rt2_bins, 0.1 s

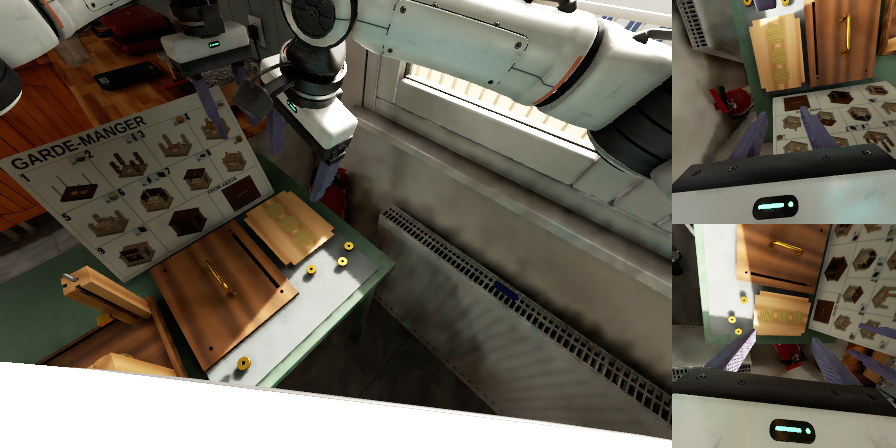R 475 110 253, 22 26 -94, 61 71 34, 103. L 613 268 246, -2 -2 -100, -75 66 0, 61. Base. Head 6 53. Camera 144 7 544, 60 6 -80, 10 -99 0

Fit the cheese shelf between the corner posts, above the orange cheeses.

0 128 128 114 128 128 128 80 128 128 116 128 128 128 134 128 128 128 128 128
